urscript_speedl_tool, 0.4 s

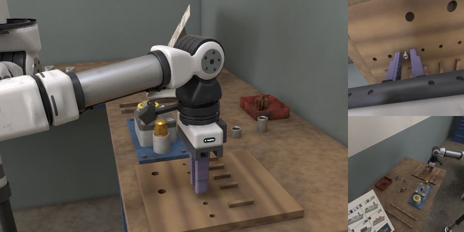R 33 346 567, 0 100 -1, -23 0 97, 19. Base. Camera 383, -1 36 93, 100 3 0

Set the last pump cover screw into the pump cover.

speedl(in_tool([0.000, 0.000, 0.000, 0.00, 0.00, 0.00]), a=5)
rq_move(255)
set_base([0.000, 0.000, 0.000])
